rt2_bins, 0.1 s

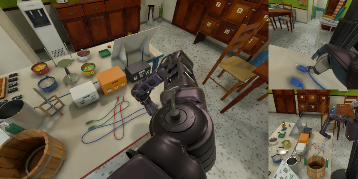R 191 -428 43, -23 -44 -87, -88 47 0, 15, tips 12 20 105, 12 58 106, 5 37 62, -8 34 55, -18 33 50. Base. Head -52 51. Camera 97 -64 686, 39 -50 -78, -79 -61 0

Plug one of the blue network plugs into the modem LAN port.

0 132 128 128 128 128 128 208 128 128 128 128 128 128 128 128 128 128 128 128 128 128 128 128 128 128 128 128
